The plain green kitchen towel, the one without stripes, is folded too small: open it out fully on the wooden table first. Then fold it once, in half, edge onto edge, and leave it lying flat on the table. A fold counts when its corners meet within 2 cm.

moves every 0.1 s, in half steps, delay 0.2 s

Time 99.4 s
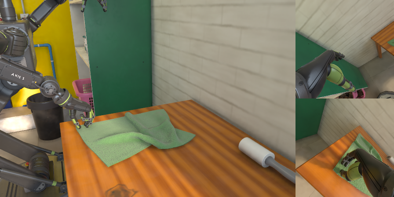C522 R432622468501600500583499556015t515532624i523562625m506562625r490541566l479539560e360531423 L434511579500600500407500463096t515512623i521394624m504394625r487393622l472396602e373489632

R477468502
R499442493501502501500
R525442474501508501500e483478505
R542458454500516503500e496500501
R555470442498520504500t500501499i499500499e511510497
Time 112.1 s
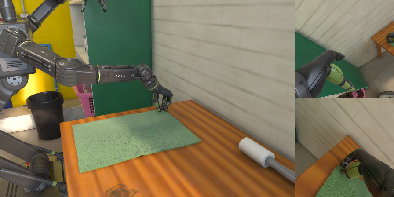C522 R517622506500600500584500555005t515535626i524555626m507555626r490541566l479539560e428564466 L434511579500600500407500463096t515512623i521394624m504394625r487393622l472396602e373489632

Rt500504499i500496499m500497498
Rt501510498i499498499m499496497r500500499l500500499
Rt501513497i498498499m499495497r500500497l501500497
hold
Rr500500497l501501497
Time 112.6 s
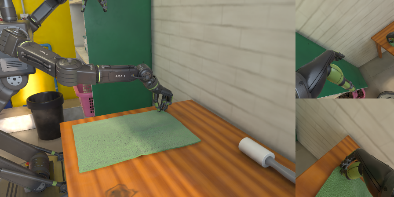C522 R517622506500600500584500555003t515533625i524550625m507552626r490541565l478539559e428564466 L434511579500600500407500463096t515512623i521394624m504394625r487393622l472396602e373489632

R499500501i499496499r500500497l501500497
Rl500500498
Rm499493497r500500497l500500498
R494494500l500501498
R478462494
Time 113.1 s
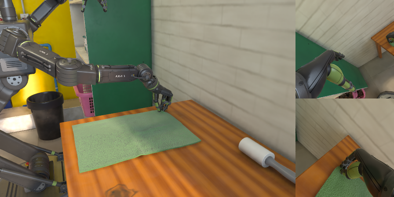C522 R517622506500600500584500555002t515534625i523550626m507552626r490540561l479539555e428564466 L434511579500600500407500463096t515512623i521394624m504394625r487393622l472396602e373489632

R461426488t501511497r499501498l500501499
R448410483t501511497l500501499e469456436
R438414482500498500500
R431422477r500501499
R428430477i499496499
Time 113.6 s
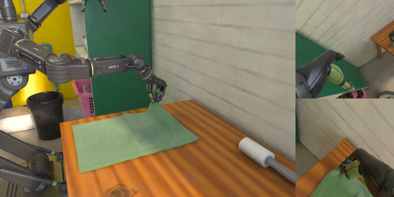C522 R510609503500600500584500555000t515535625i523550626m506552627r490541558l479541553e423558456 L434511579500600500407500463096t515512623i521394624m504394625r487393622l472396602e373489632

R423438474
R416446473r500501500
R412456471
R406466471
R405480469
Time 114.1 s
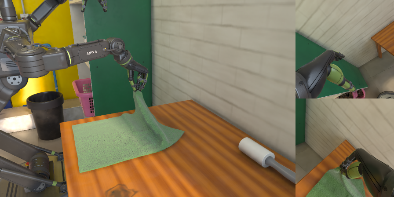C522 R488591496501600500583499555000t515535625i523549625m506552626r490542557l478541552e409548439 L434511579500600500407500463096t515512623i521394624m504394625r487393622l472396602e373489632

R403490468
R403504468e407450464
R405514469e409454474
R407526470
R413538472
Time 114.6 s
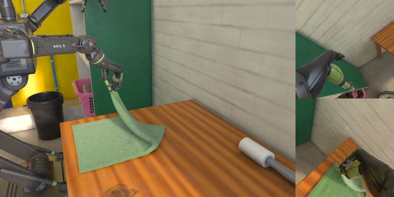C522 R462589487501600500583500555000t515535625i523549625m506551626r490543557l478541552e386535427 L434511579500600500407500463096t515512623i521394624m504394625r487393622l472396602e373489632

R421550475
R433554479
R440558480
R444556482e470488501
R462538489t501511497
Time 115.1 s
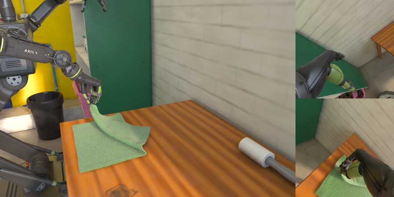C522 R441601479500600500583500555000t515535625i523549625m506550626r490543557l478541552e366524424 L434511579500600500407500463096t515512623i521394624m504394625r487393622l472396602e373489632

R483516497
R496502501
hold
Rm500494498
hold
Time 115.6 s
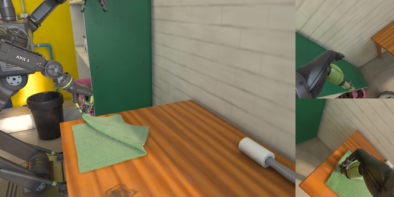C522 R434609477500600500583500555000t515536625i523549625m506550626r490543557l478541552e362522425 L434511579500600500407500463096t515512623i521394624m504394625r487393622l472396602e373489632

hold
Rt501512497i500496499
Rm499494497
R501500501
Ri499497499
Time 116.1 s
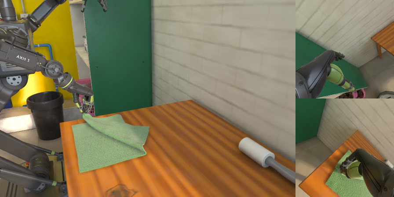C522 R434608477500600500583500555000t515539625i523547625m507549626r490543557l478541552e362522425 L434511579500600500407500463096t515512623i521394624m504394625r487393622l472396602e373489632

hold
Rm499495498
Rt500504499i499501500m499501499r500499501l500500501
Rr500499503l500499503
Rr500499504l501499504
hold
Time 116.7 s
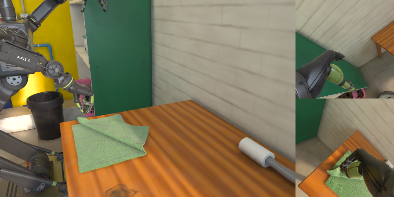C522 R435609477500600500583500555000t515539625i523548625m506548626r490542558l478541553e362523424 L434511579500600500407500463096t515512623i521394624m504394625r487393622l472396602e373489632

hold
Ri501500500
hold
hold
Ri500501500
Rr500499501
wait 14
Rt500504498i501502500
hold
hold
Ri500501500m500499499r500501499
R503488500t500505499l500500499
R517464498r500501499
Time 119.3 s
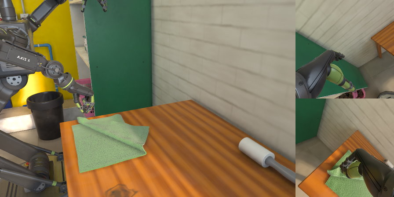C522 R435609477500600500583500555000t515540624i524548625m506549625r490540562l479540556e362523424 L434511579500600500407500463096t515512623i521394624m504394625r487393622l472396602e373489632

R537452492t500504499i501503501
R565466487500496500500t500501499i501504500m500503500r500499501l500500501
R590484481500494500500t500495500i501510501m501509501r500499503l500500502
R601494478500494500500t500492500m500511500r500498503l500500503
R604496478t500492500i500511500m500509500r500500502l500500502
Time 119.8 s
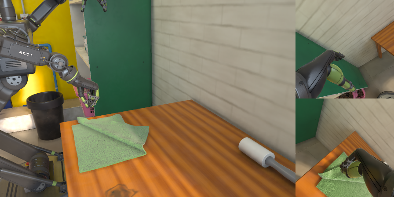C522 R443601475500600500583500556000t514540624i524548625m506550625r490541562l479540556e365523425 L434510579501600500407501463096t515512623i521394624m504394625r487393622l472396602e373489632

R605496477499496499500t500493500i500510500m500507500r500500502
R602496477499494499500t501494500i500510499m500507500l500499501
R601494478499494499500t501495500
R602494477499496499500t501494500i500506500m500506500
R604494476499496499500
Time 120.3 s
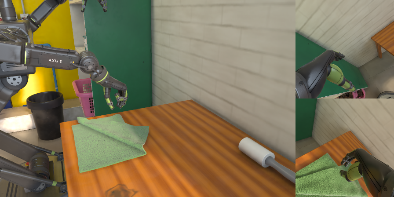C522 R472601468499600500580500561019t514530624i524563625m506564625r490540566l478540559e385536427 L434511579500600500407501463096t515512623i521394624m504394625r487393622l472396602e373489632

R585496479
R548496490499498499500i500501500
R516496496
hold
hold
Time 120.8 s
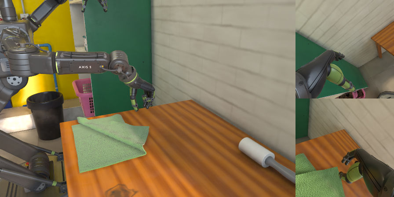C522 R495600463499600501577500564031t515524624i524569625m506570625r490540566l478539559e405547436 L435511579500600500407500463096t515512623i521394624m504394625r487393622l472396602e373489632

hold
hold
R500542503500508500500
R501582504500514500500
R500584503500512500500
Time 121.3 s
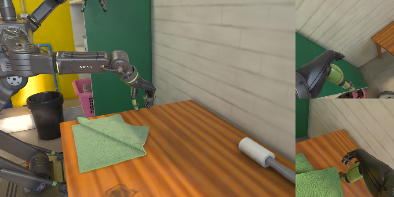C522 R496600463500600500577500564031t515524624i524570625m506570625r490540566l478539559e405547436 L434511579500600500407500463096t515512623i521394624m504394625r487393622l472396602e373489632

R499560501500508497500
R497544503
R497534503500502500500e510504507
R497520500e508502506
R499504501
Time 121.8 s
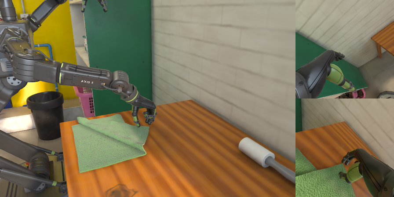C522 R496619463500600500582500557031t515524624i524570625m506570625r490540566l478539559e406551437 L434511579500600500407500463096t515512623i521394624m504394625r487393622l472396602e373489632

hold
hold
Rt500504500i500495500m500496500
hold
Ri500495500m500496500
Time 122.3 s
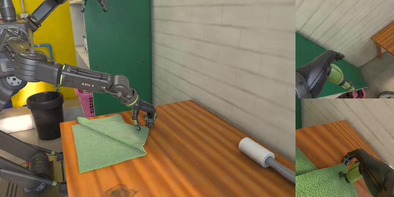C522 R496622463500600500583500556031t515524624i524570625m506570625r490540566l478539559e407551438 L434511579500600500407500463096t515512623i521394624m504394625r487393622l472396602e373489632

Rt500504500i500495500m500496500
Rt500504500i500495500m500496500
Rt500504500i500495500m500496500
Rt500504500i500495500m500496500
Rt500505500i500495500m500496500
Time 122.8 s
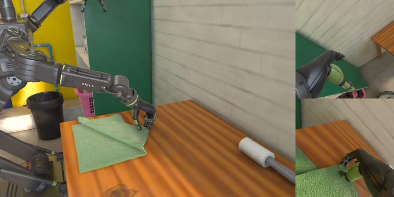C522 R496622463500600500583500556019t515528624i524561625m506563625r490540566l478539559e407551438 L434511579500600500407500463096t515512623i521394624m504394625r487393622l472396602e373489632

Rt500505500i500495500m500496500
Rt500505500i500494500m500496501
R499500501t500506500i500494500m500496501
Rt500506499i499494499m500495500
Rt500507499i499493498m500494499
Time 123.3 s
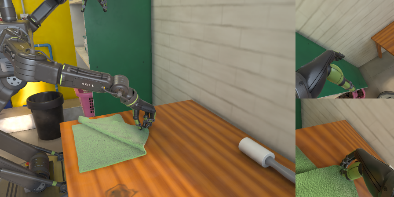C522 R496622463500600500583500556008t515532625i524554626m506557625r490540566l478539559e407551438 L434511579500600500407500463096t515512623i521394624m504394625r487393622l472396602e373489632

Rt500507499m500494499
Rt500502500m500494500
Rm500494499
Rt500508498i499498499m500497498
Rt500514496i498496499m499496497r500500498l501501498
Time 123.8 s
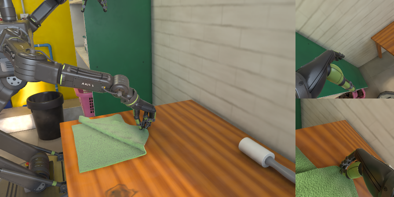C522 R497622463500600500583500556002t515533626i524549625m507551627r490540566l478539559e407552438 L434511579500600500407500463096t515512623i521394624m504394625r487393622l472396602e373489632

Rr500500497
Rl501501497
Rr500500497
Rr500500497l500500498
Rr500500497l500500498
R496494498r500500497l500500498
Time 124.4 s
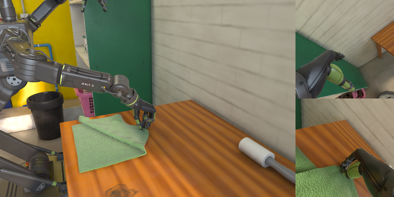C522 R496622463500600500583500556000t515535625i524549625m506551626r490540562l479540556e407552438 L434511579500600500407500463096t515512623i521394624m504394625r487393622l472396602e373489632

R486462486l500501498
R477426473500498500500r500501498l500501498
R467412460
R459416454r499501499
R455424447500498500500r499501499
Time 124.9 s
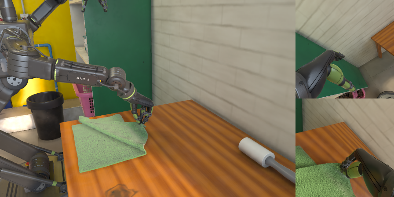C522 R493612459500600500582500557000t515539624i523548625m506551626r491540558l479541553e403548435 L435511579500600500407500463096t515512623i521394624m504394625r487393622l472396602e373489632

R452436441
R448450434r500501499
R444460429
R441476426500498500500t501506498r500501500
R440490425
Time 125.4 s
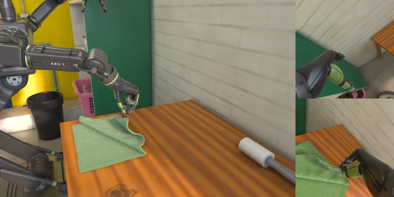C522 R480595442500600500582500558000t515541624i523548625m506549625r490542557l478541552e389538428 L434511579500600500407500463096t515512623i521394624m504394625r487393622l472396602e373489632

R440506425
R441520426i499498499
R446536432500498500500
R452546438
R456552445t501503499i500499499m500499499
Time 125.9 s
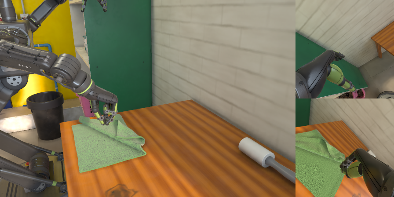C522 R466595423500600500581500558000t515541624i523549625m506549625r490542558l478541552e377532425 L434511579500600500407500463096t515512623i521394624m504394625r487393622l472396602e373489632

R461552454r500500501l500499501
R475536471r500499502l500499502
R490514490m500499500r500499502
R497502500
Rr500500501
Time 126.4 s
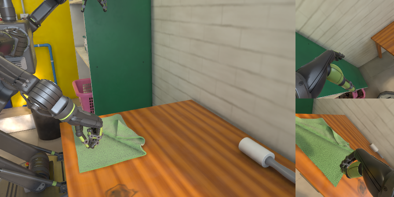C522 R455609409501600500581499559000t515541624i524550625m506550625r490542559l478540554e375534424 L434511579500600500407500463096t515512623i521394624m504394625r487393622l472396602e373489632

hold
hold
R510468516500502500500
R522444532500506500500
R534450547499518501500t501500500i500501501m500501500r500500502l501500501
R542470559499530501500t500497501i500505501m500506500l501499504
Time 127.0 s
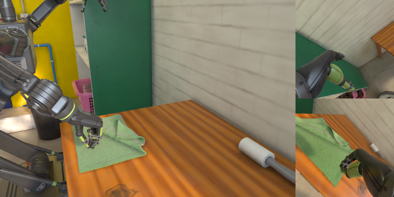C522 R456607410500600500581499559000t515541624i524550625m506550625r490541560l478540554e375533424 L434511579500600500407500463096t515512623i521394624m504394625r487393622l472396602e373489632

R545480565500536500500t500488500i500513500m500514500
R547482566501538499500t500495500i500508500m500507500r500500502l500499504
R544484563501538499500t500486500i500512499m500514500r500500502l500500502
R540486556500536500500t500495500i500506500m500505500r500500502
R527490543500536500500t500491500i500509500m500509500r500500502e517488506
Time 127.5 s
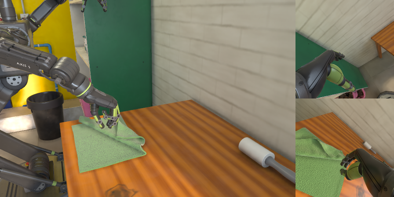C522 R467598425500600500594500535012t515533624i524559626m506560625r490541563l479539558e375527425 L434511579500600500407500463096t515512623i521394624m504394625r487393622l472396602e373489632

R512496524501536499500
R504498513501538499500r500499501
R501500510500538500500i500502500r500499501
R501500510500536500500
R500500508500536500500
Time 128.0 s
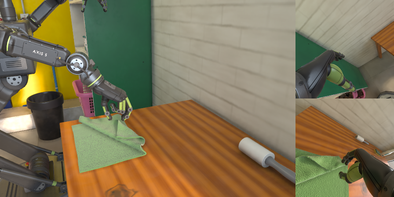C522 R474597435500600500600500501031t515524624i524570626m506570625r490541565l479539560e379522427 L434511579500600500407500463096t515512623i521394624m504394625r487393622l472396602e373489632

R500500508500538500500
R503502509500538500500t500499500m500501500
R503502509500536500500
R501500510500536500500
R500500508500536500500
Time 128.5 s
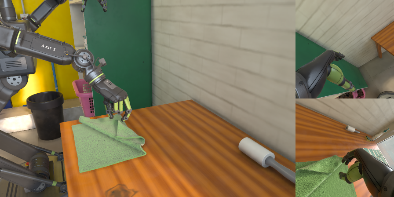C522 R475598437500600500594500467032t515523624i524571626m506571625r490540566l479539559e382522428 L434511579500600500407500463096t515512623i521394624m504394625r487393622l472396602e373489632

R500500508500536500500i500501500
R501500507500536500500
R501500507500536500500
R500502508499536501500
R501502510499536501500t500499500m500501500
